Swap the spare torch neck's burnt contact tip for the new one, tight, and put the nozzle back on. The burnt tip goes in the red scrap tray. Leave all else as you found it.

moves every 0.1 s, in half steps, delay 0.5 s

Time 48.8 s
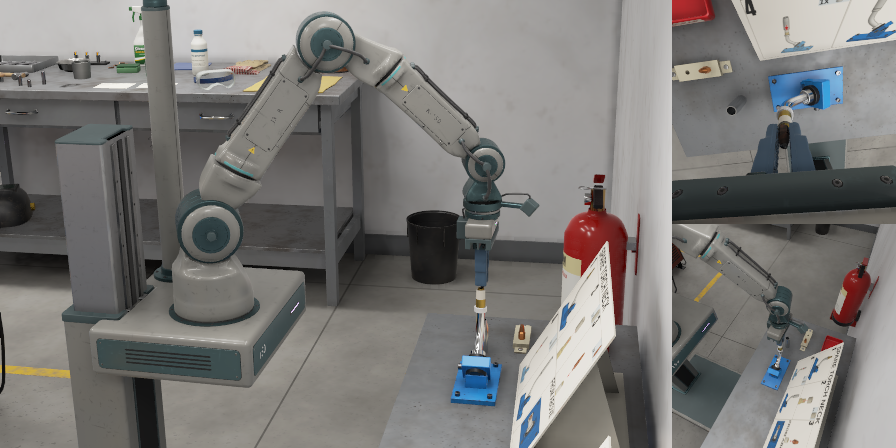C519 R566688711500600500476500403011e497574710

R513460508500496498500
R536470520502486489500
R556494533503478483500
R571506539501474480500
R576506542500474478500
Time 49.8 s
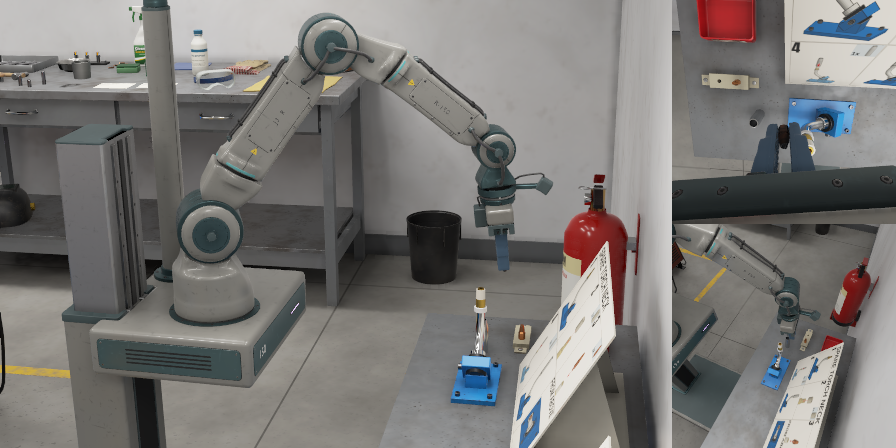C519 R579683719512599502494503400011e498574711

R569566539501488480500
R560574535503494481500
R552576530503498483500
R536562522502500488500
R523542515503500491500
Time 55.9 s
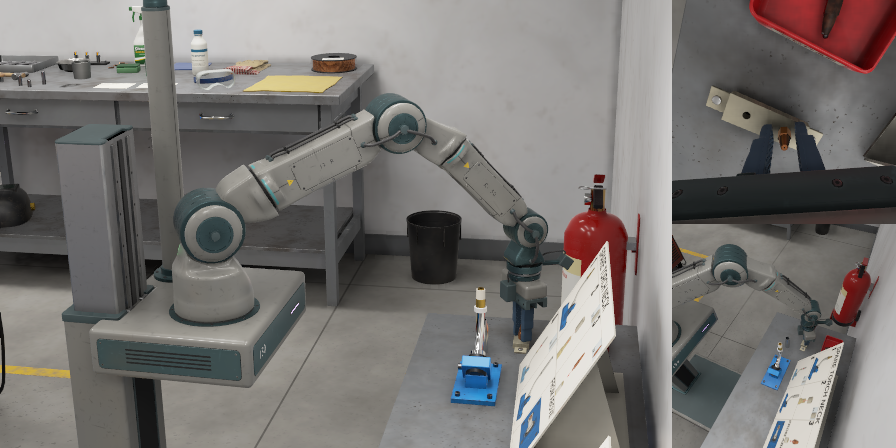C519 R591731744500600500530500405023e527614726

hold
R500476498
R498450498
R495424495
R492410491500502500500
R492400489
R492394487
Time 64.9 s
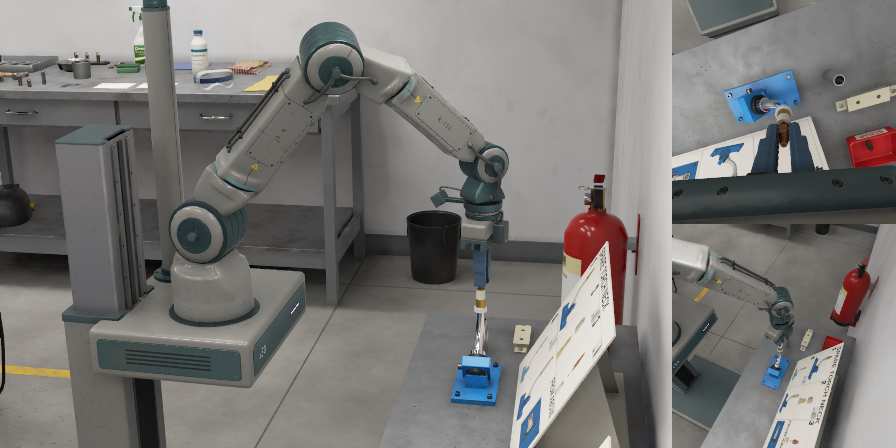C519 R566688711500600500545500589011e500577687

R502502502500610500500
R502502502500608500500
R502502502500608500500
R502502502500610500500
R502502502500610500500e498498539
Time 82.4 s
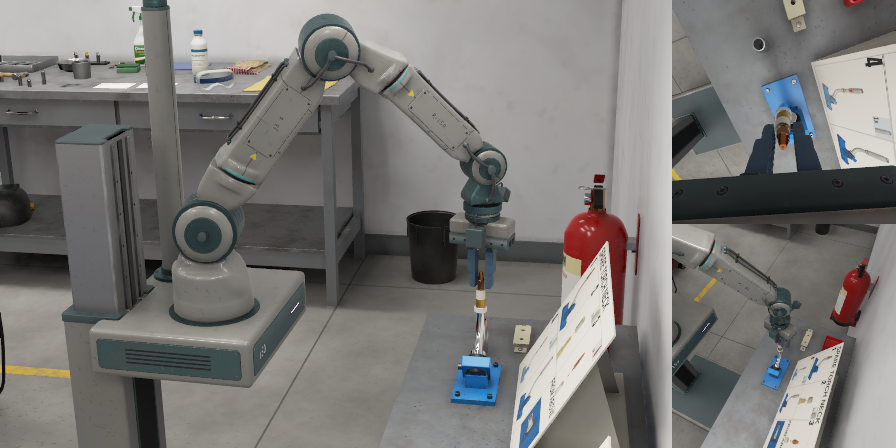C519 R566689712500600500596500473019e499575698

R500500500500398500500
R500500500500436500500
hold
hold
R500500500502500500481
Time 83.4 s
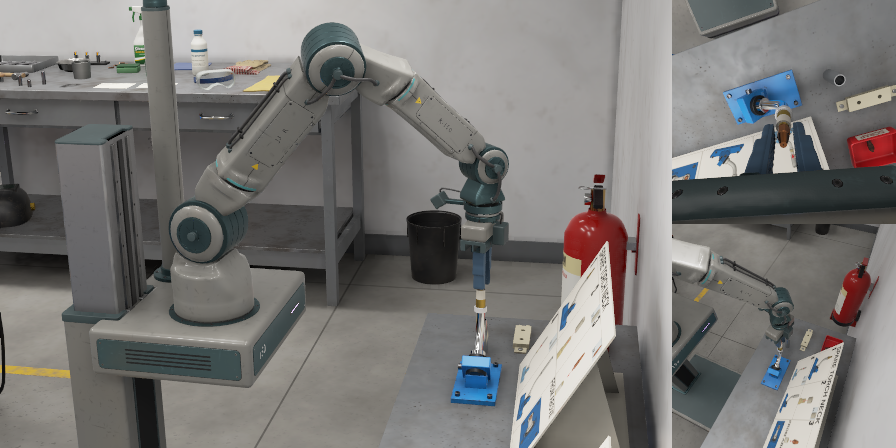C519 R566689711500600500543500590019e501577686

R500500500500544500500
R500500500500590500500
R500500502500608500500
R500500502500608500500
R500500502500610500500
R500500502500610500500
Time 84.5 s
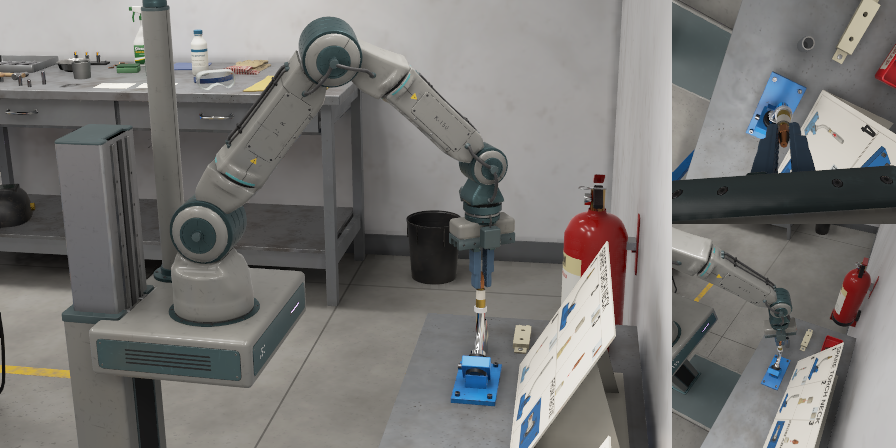C519 R566689711500600500598500520011e499575694

R504502501500610500500
R504502501500608500500
R504502501500608500500
R504502501500610500500
R504502501500610500500
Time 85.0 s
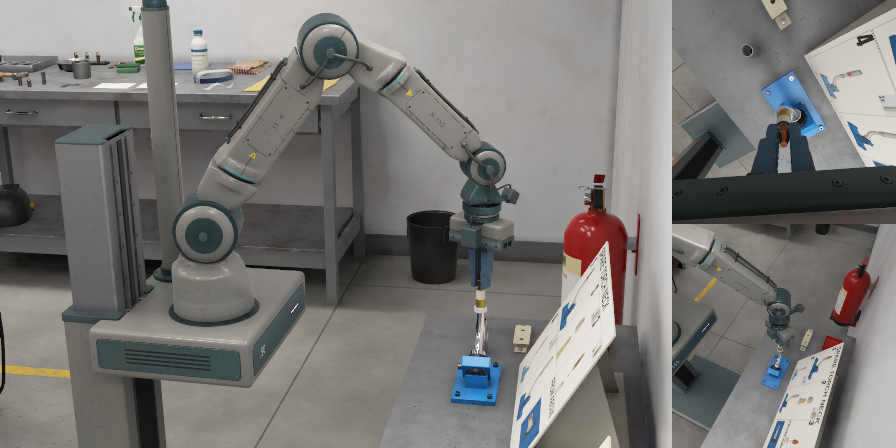C519 R566689711500600500570500428011e499574702

R504502501500610500500
R504502501500610500500
R504502499500610500500
R504502499500608500500
R504502499500608500500
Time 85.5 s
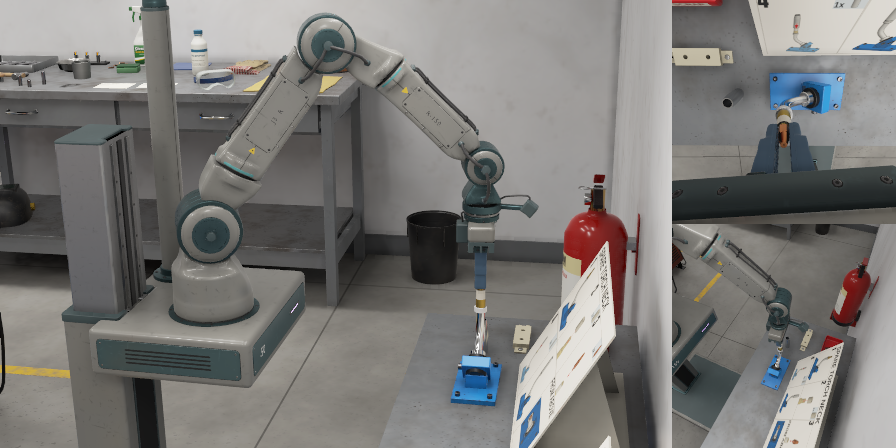C519 R565689711500600500477500403011e498574711

R502502500500610500500
R502502500500610500500
R502502500500610500500e501514542
R502502500500608500500
R500502500500602500510
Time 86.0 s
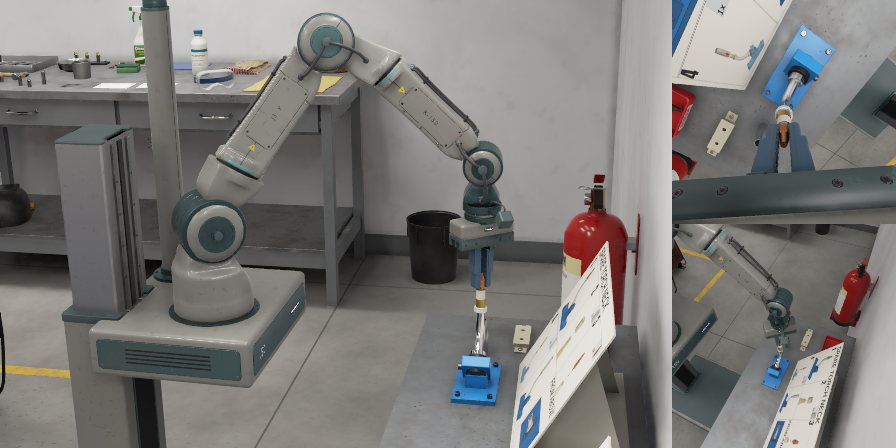C519 R566689712500600500405500468011e498576720

R500502500500564500508
R500502500500518500500
R500500498500462500500
R500500498500418500500
R500500498500400500500
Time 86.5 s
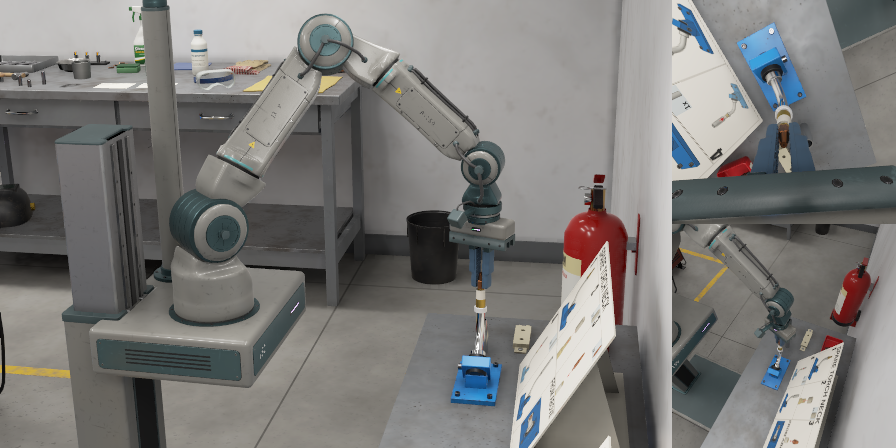C519 R566689711500600500422500563011e497578729

R500500500500396500500
R500498500500396500500
R500498500500396500500
R500500500500398500500
R500500500500398500500
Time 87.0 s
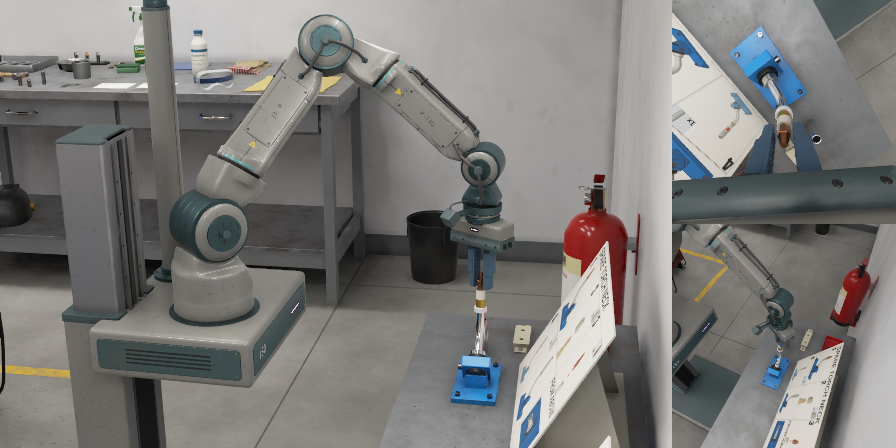C519 R566690711500600500422500562019e497578729

R500500498500396500500
R500500498500396500500
R500498500500398500500
R500498500500398500500
R500500500502396500500
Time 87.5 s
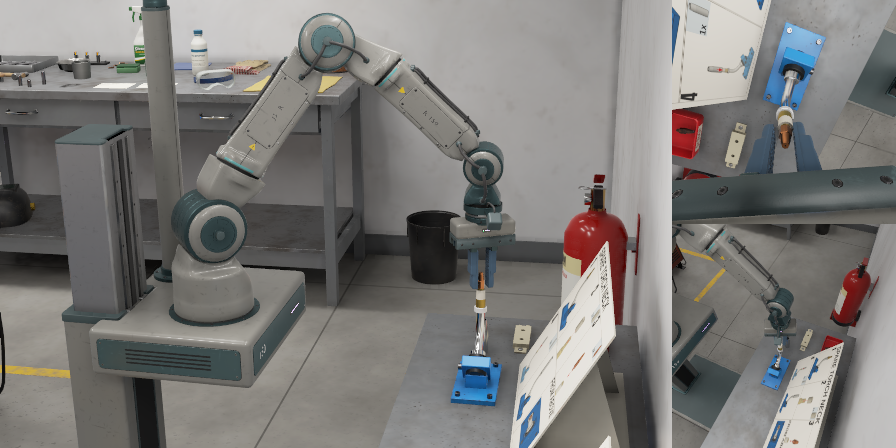C519 R566690712500600500404500472019e498576720

R500500500500396500500
R500500498500398500500
R500500500500398500500
R500500500500396500500
R500500500500396500500
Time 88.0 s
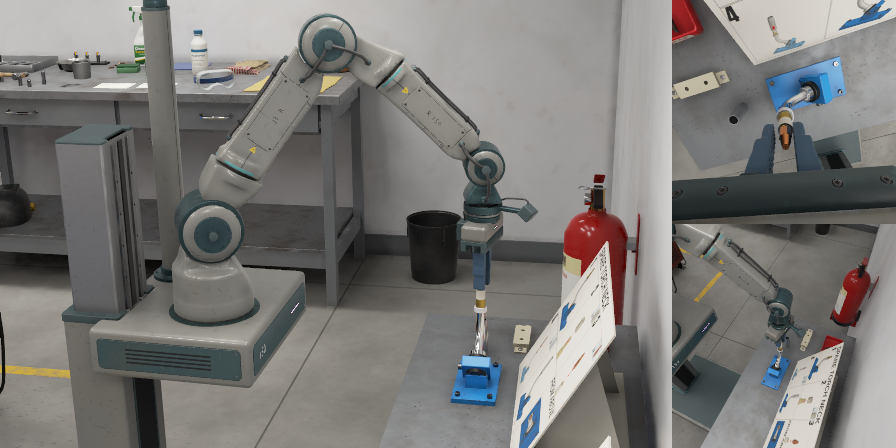C519 R566689712500600500467500406019e498575712

R498500500500398500500
R500500498500398500500e500500478
R500498498500396500500
R500498500500404500500
R500500500500440500500
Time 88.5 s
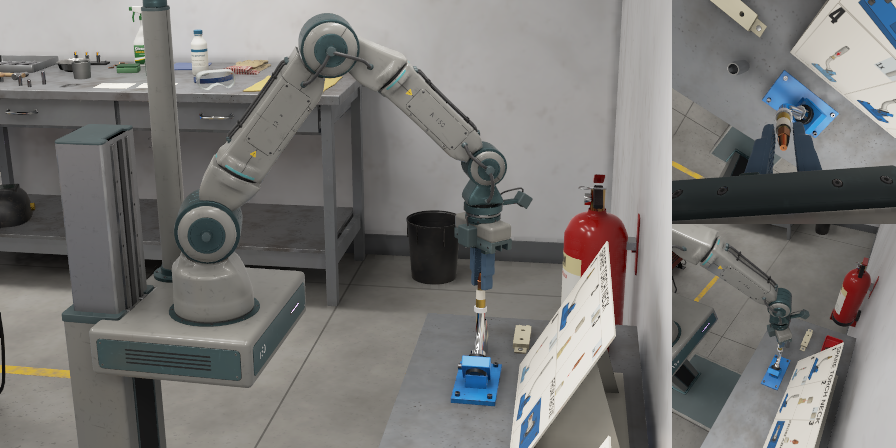C519 R566689712500600500558500419019e499574704

R500500500500478498500
hold
R500500500500500500481
hold
R502500500
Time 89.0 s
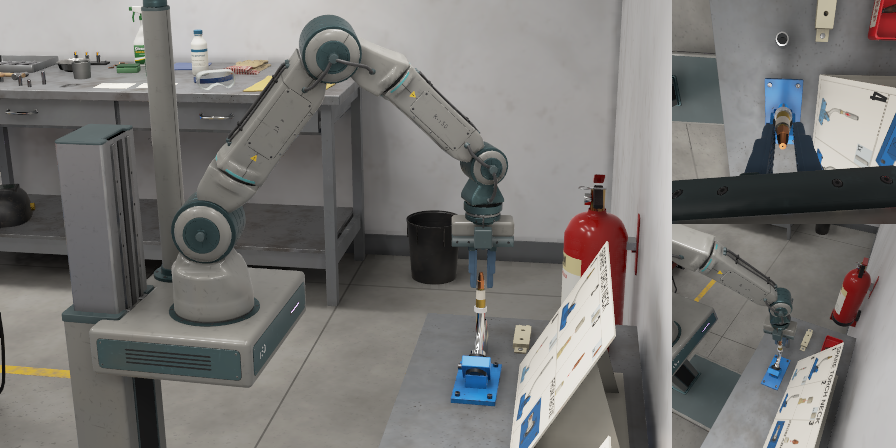C519 R566689711500600500600500498019e500575697

hold
hold
hold
R502500500500536500500
R502500500500572500500
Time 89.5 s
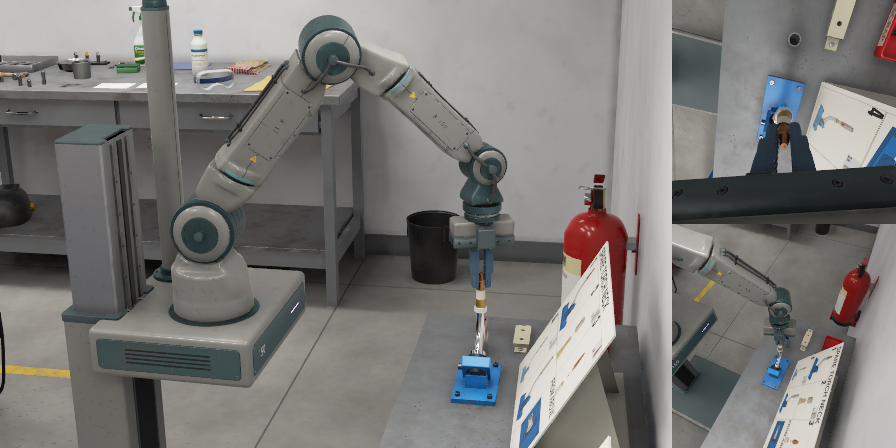C519 R566689712500600500600500508012e499575696

R502500500500588500500
R502500500500590500500
R502502500500590500500
R502502500500588500500
R502502500500584500500
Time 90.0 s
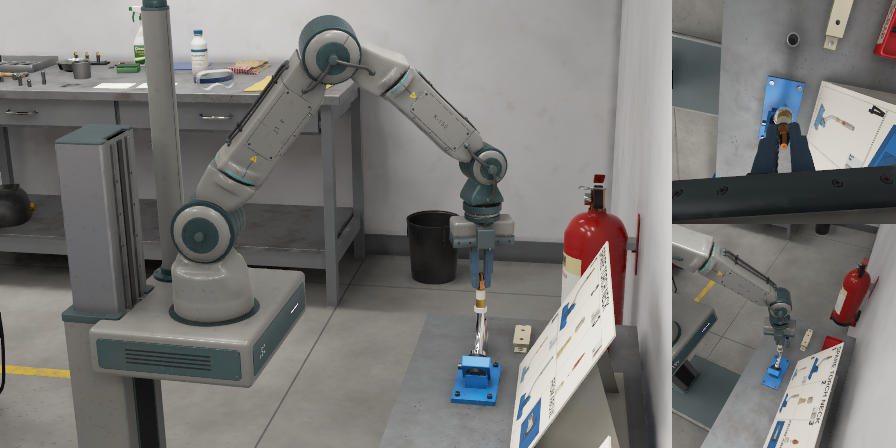C519 R566689712500600500600500499011e499575697

R502502500500576500500
R502502500500558500500
R500502500500540500500
R500502500500530500500
R500502500500526500500
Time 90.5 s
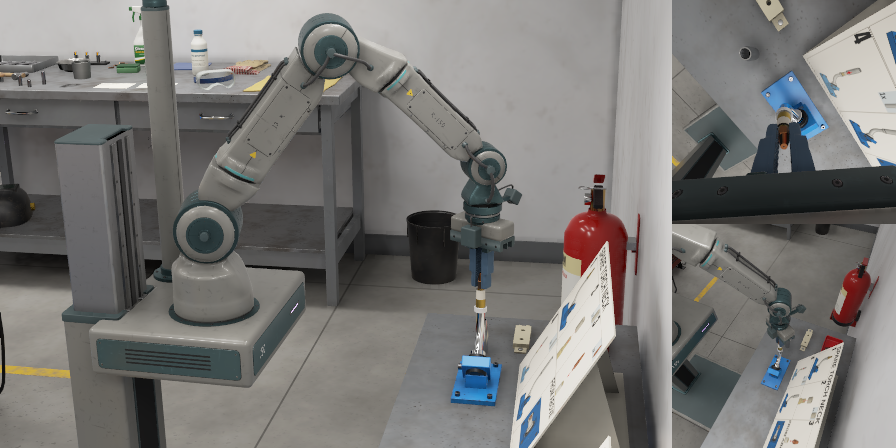C519 R566689711500600500568500427011e499574703

R500502500500520500500
R500502500500514500500
R500500500500498500500
hold
hold
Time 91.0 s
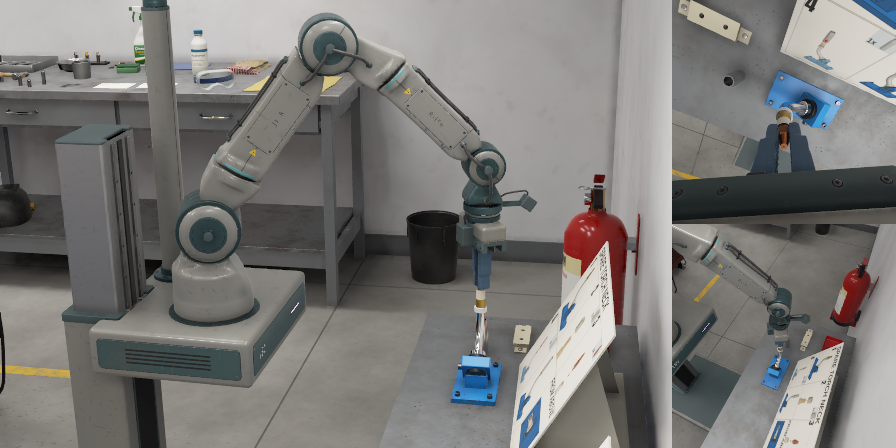C519 R566689711500600500526500403011e498574707

hold
hold
R500500500500500500511
hold
hold
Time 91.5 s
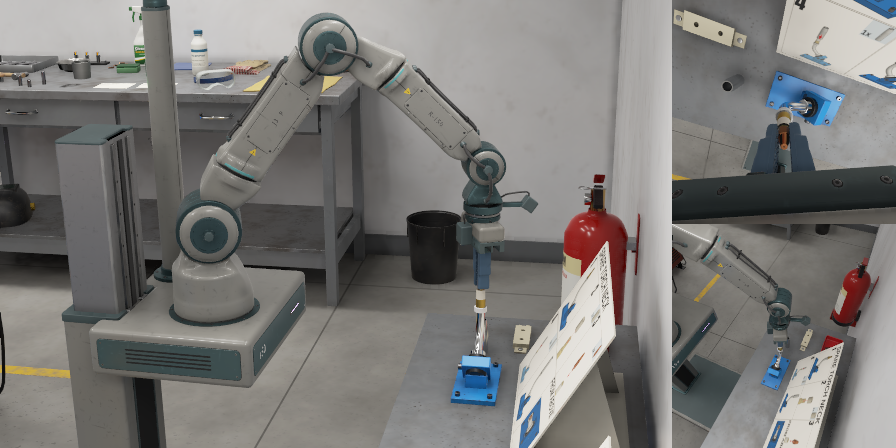C519 R566689711500600500520500402011e498574708

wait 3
R500474500
R500450502500500498507
R500444514502498489500
R503456530505498481504
R507476541506498473500
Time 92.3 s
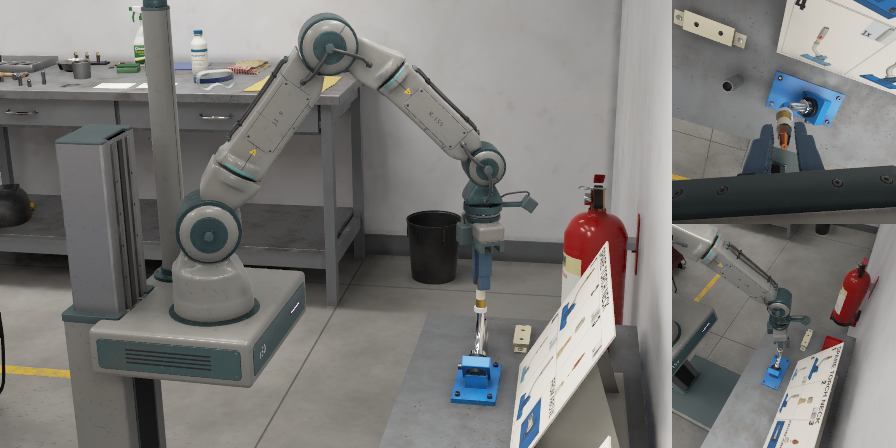C519 R566689711500600500520500402022e498574708

R508498547507496468505
R508514547507496466500
R509524545507496466504
R509538543509496466500
R507554541509496466504
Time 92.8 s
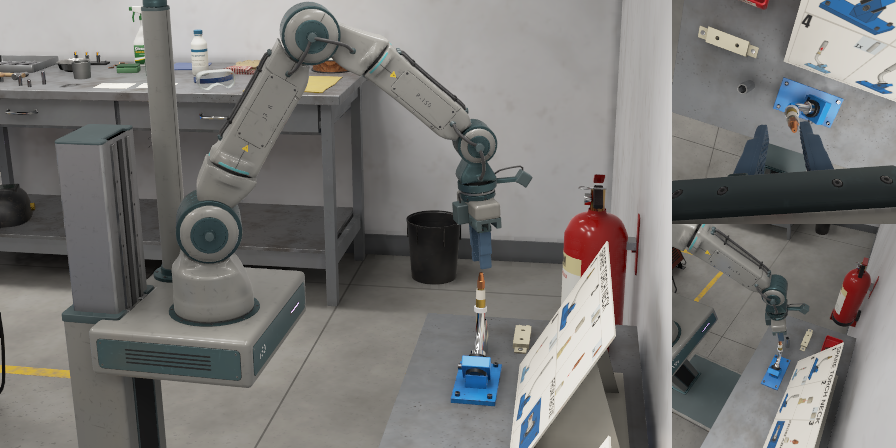C519 R567679716510600502520500402033e491569707

R506572537509498468500
R505584532509498470503
R507590527508498474500
R506586521506498477500
R503568518505498483500
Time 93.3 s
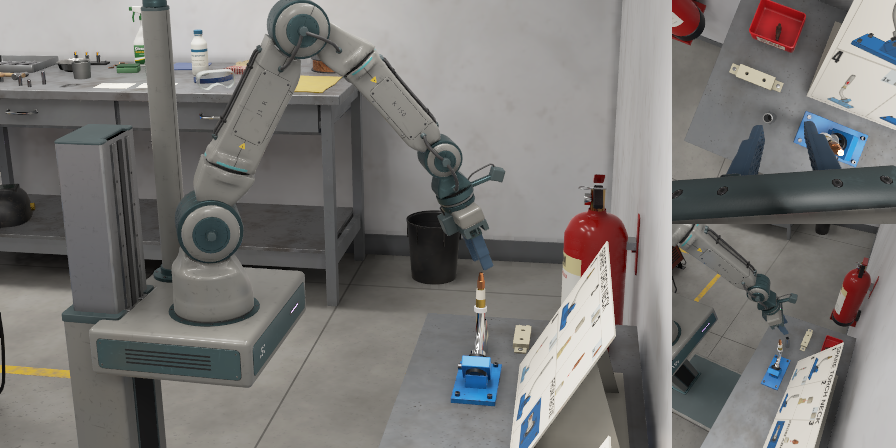C519 R569685728539592509524499403046e486567710

R500546510504498487500
R501522504
hold
R500500500
hold
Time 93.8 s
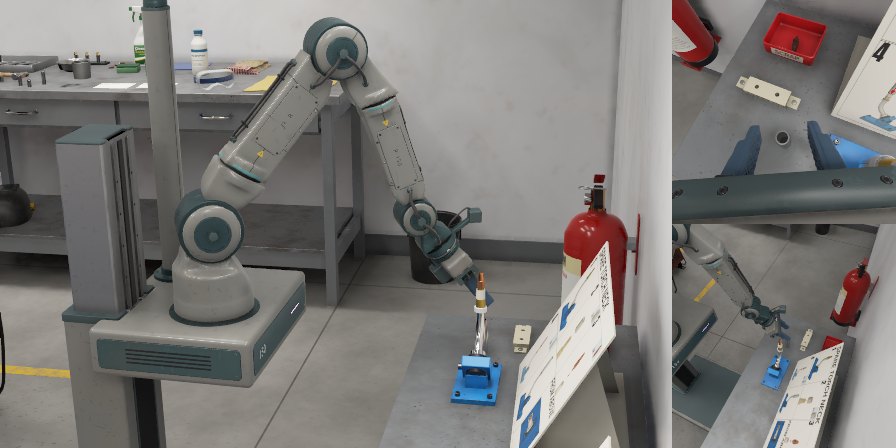C519 R570707735559579516526500403049e501577715

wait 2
R506522501503500491497
R512544502505500483500
R515562504505500481497
R511564502503500483494
R504558501502500489500
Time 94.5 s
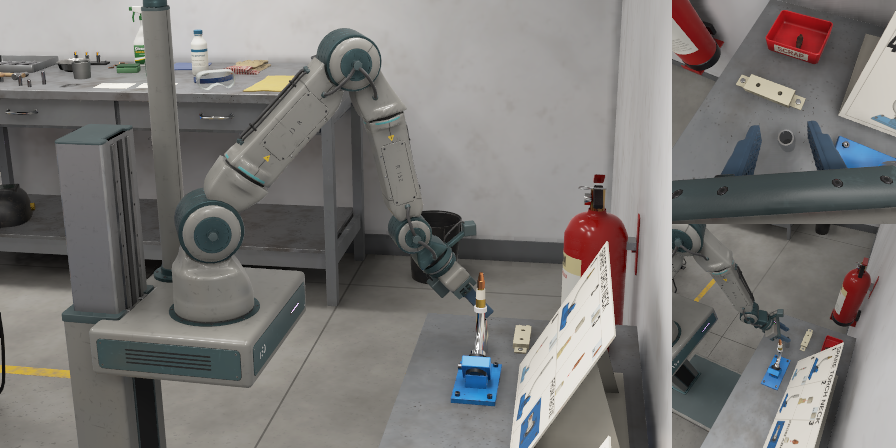C519 R571711736562576517526500404049e507583717

R502546500
R500524500
R498508500
hold
R500500500500500500460
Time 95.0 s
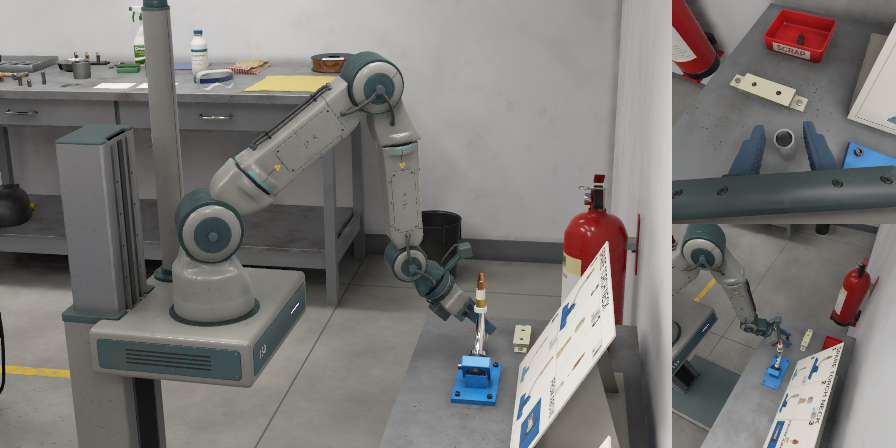C519 R573722737571568519526500404040e518595719

hold
hold
hold
hold
hold
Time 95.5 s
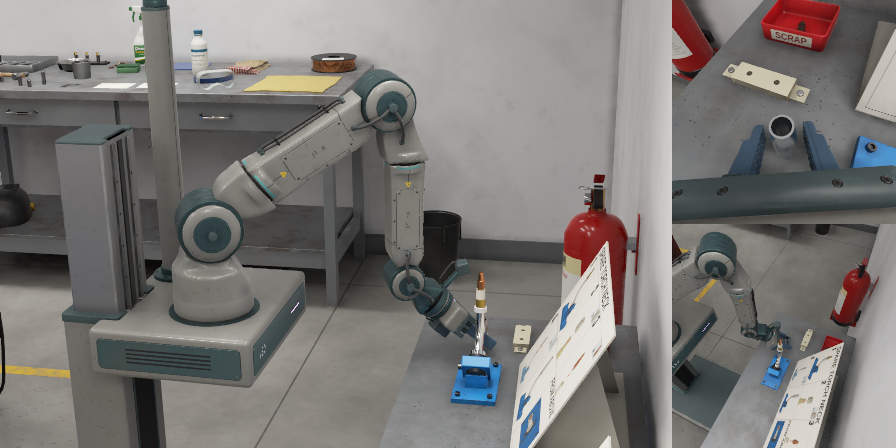C519 R573729737572566520526500404040e523602720

R500472498
R500442498
R498416498
R497404496
R499396496
R499394494
R499396494
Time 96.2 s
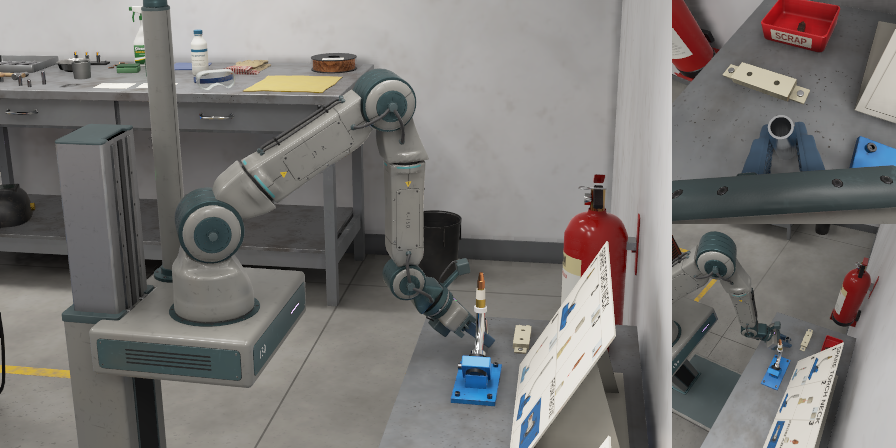C519 R573727737572566520526500404022e522600719

R499396494
R499396494
R499396492
R497398484500502500500
R497406470500506500500
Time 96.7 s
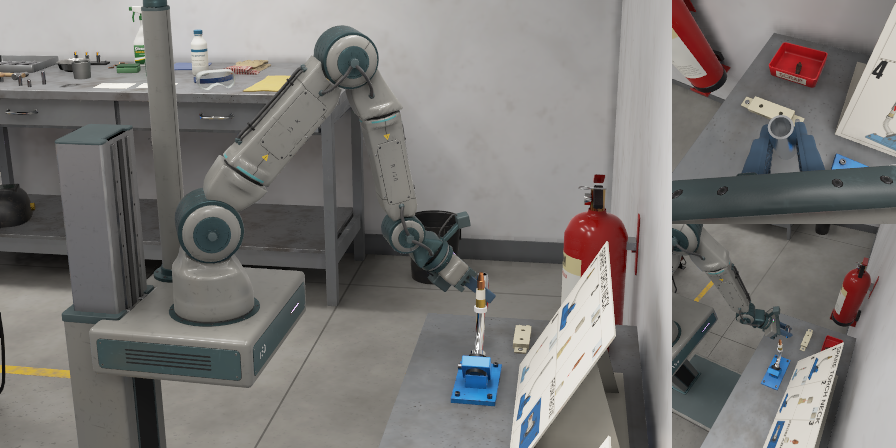C519 R573702736572566520526500404022e504579715

R493428442500514500500
R488456417500520500500
R487486409500522500500
R488512417500520500500
R494534448500512500500
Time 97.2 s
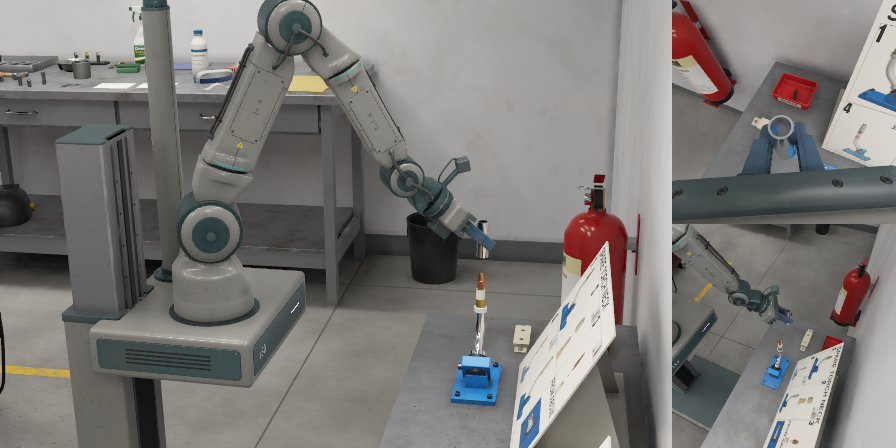C519 R573674734572567519526500403022e480564709

R497546480
R499544496
R500532500
R498516500
hold
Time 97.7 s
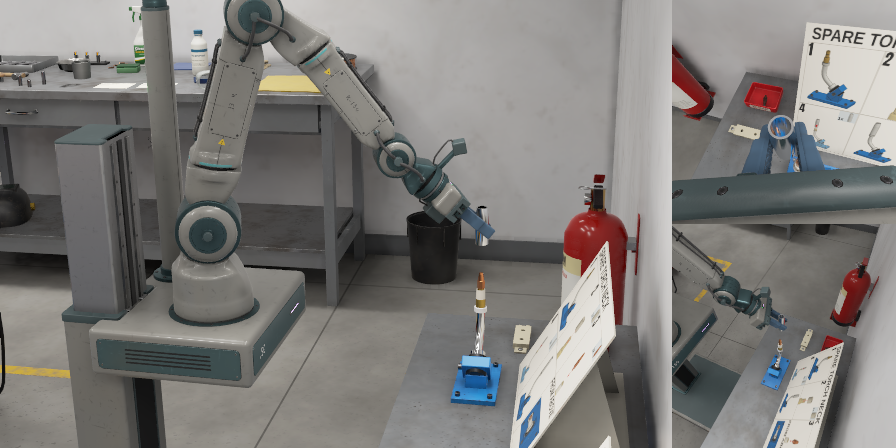C519 R570665714574567508510500401022e468560704

hold
hold
R500512498
R500526498
R502536498
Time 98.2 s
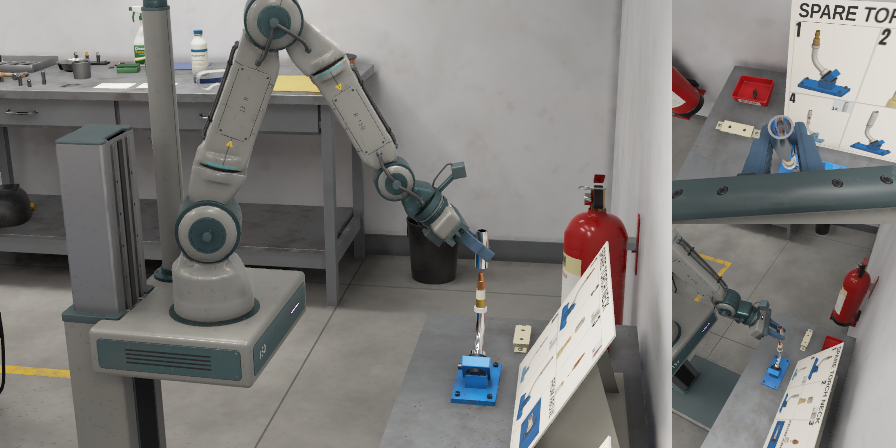C519 R569674712574567506508500400022e476562704

R502536500
R500530500
R498522500
R498516500
R500510500
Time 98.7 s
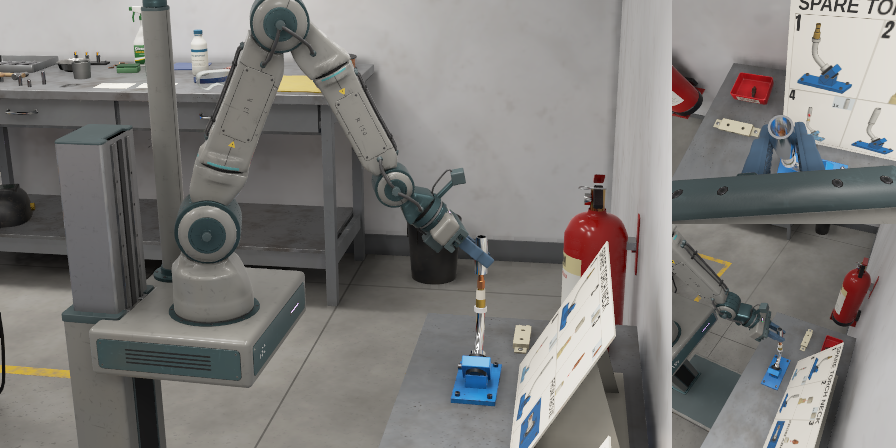C519 R569678712574567506508500400022e479563704

R500510500
R500508500
hold
hold
hold
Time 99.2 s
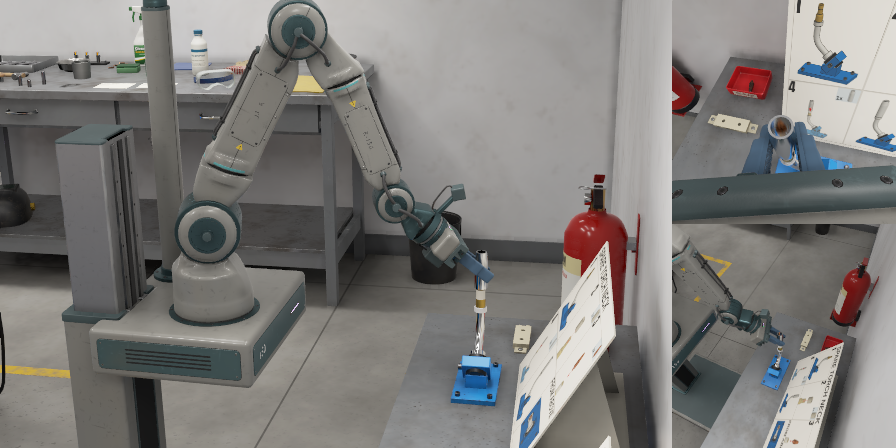C519 R569685712574567506508500400022e486567704

R500518500
R500534500
R500538500
R500528498
R500524500
R500526500
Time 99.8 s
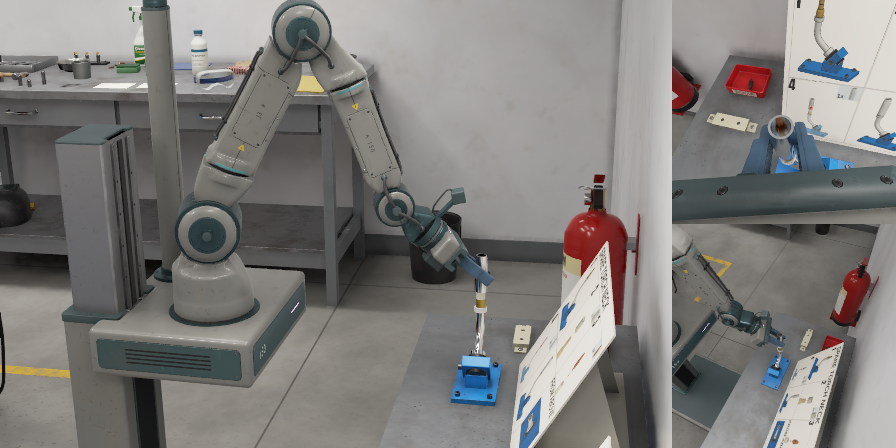C519 R569686712574567506508500400022e487567705

R500522500
hold
hold
R500506500
R500498500
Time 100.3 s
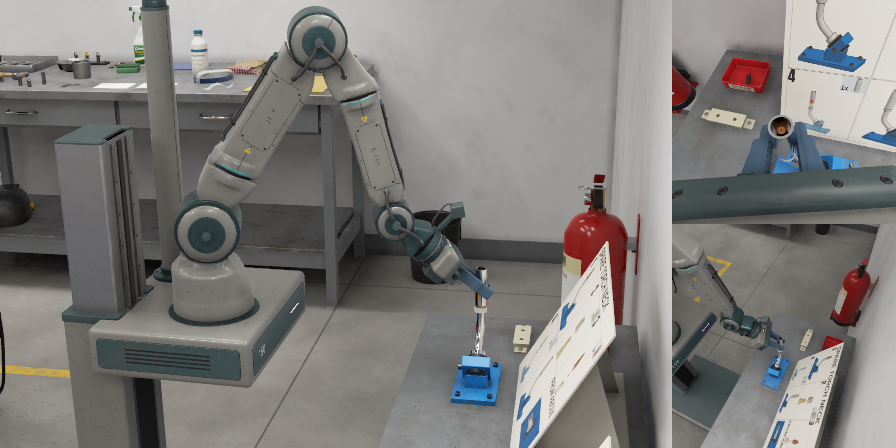C519 R569693712575566506508500400022e495571705

R500496500
hold
hold
hold
R500500500500500500534
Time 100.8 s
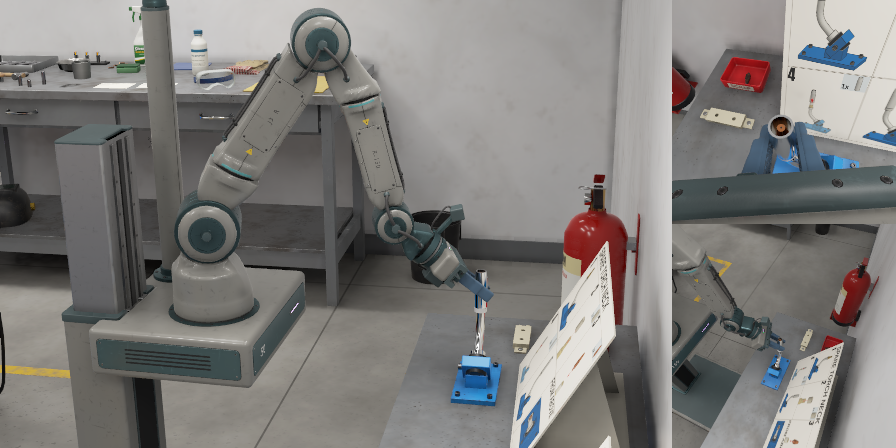C519 R569694712575566506508500400022e495572705

hold
hold
hold
R496498499500500500511
R479482497
R461460496500500502511
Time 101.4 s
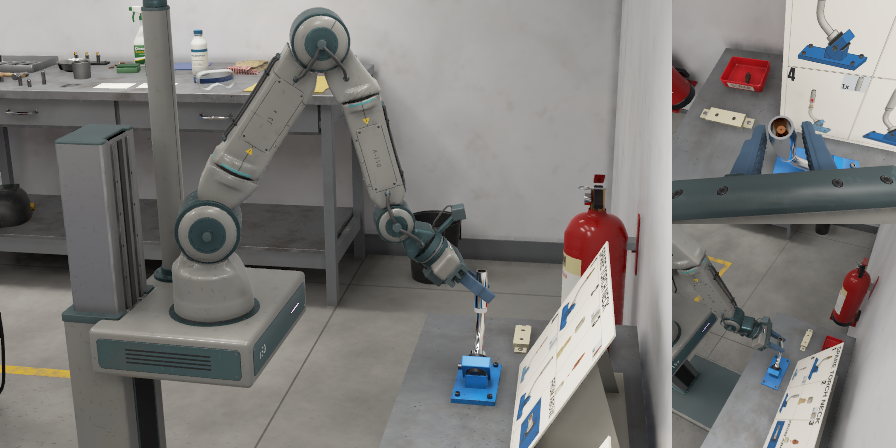C519 R569693712574566506508500400052e495572705

R444438495499500508500
R438426494498500514508
R440420496499500516500
R445422497499500516504
R455438497498500514500
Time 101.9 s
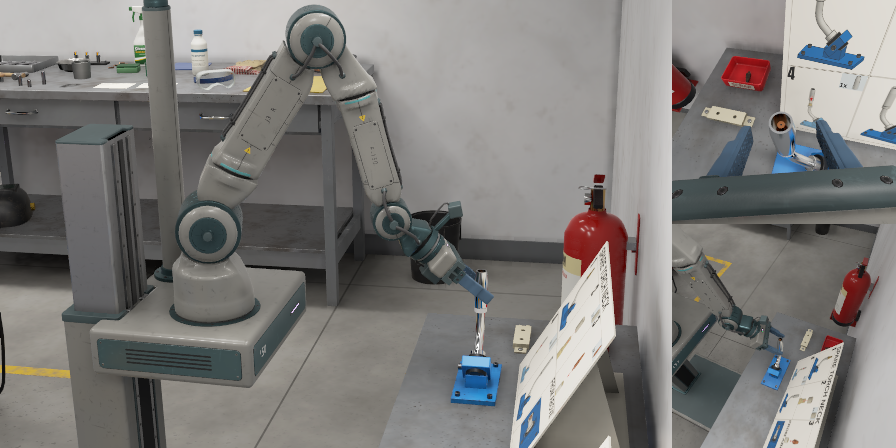C519 R567691712574567506508500400078e493571705

R469458497500500510500
R486480498
hold
R500500500
hold
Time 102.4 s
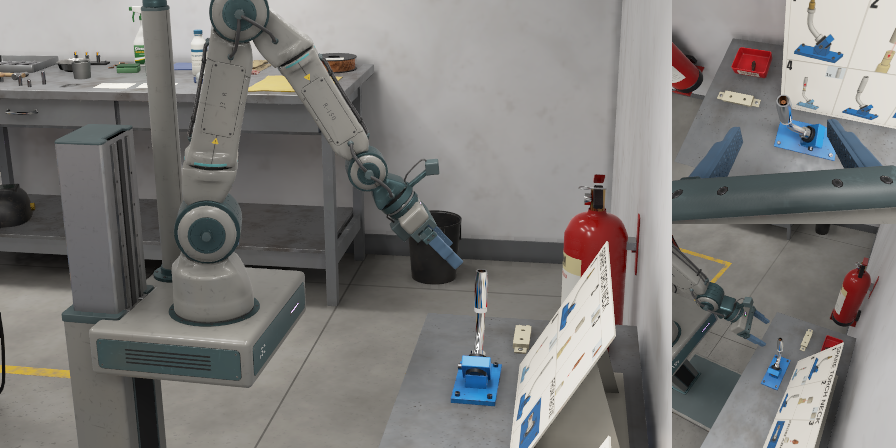C519 R552672710566575505508500400090e462558703

hold
hold
hold
hold
hold
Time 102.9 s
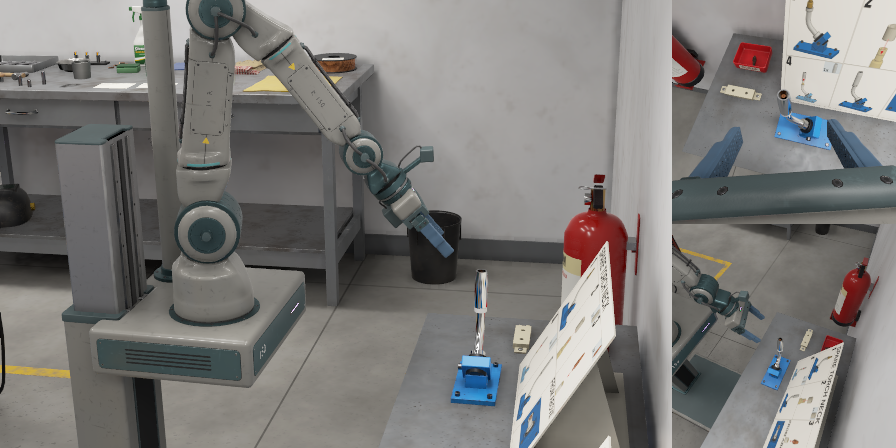C519 R549668710563577505508500400090e453557702

hold
hold
hold
hold
hold
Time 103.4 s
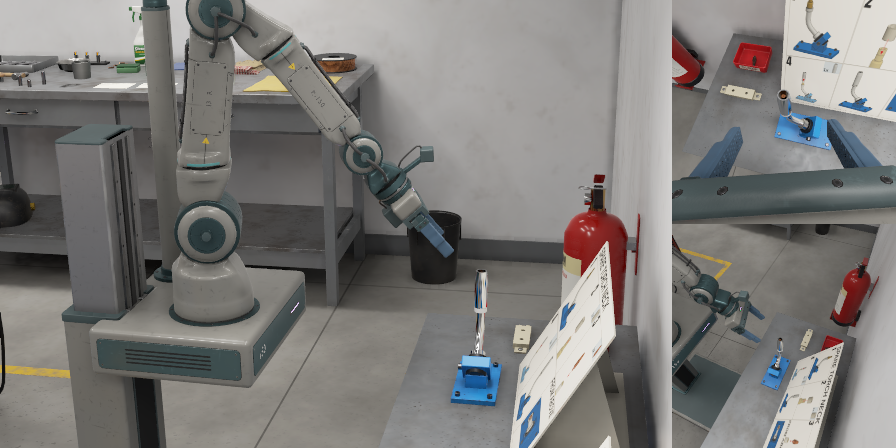C519 R549668710563577505508500400090e453557702

hold
hold
hold
hold
hold
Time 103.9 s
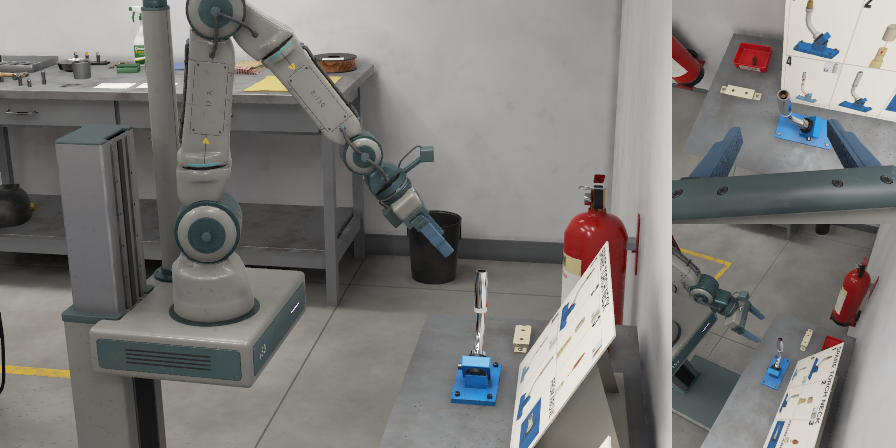C519 R549668710563577505508500400090e453557702

done
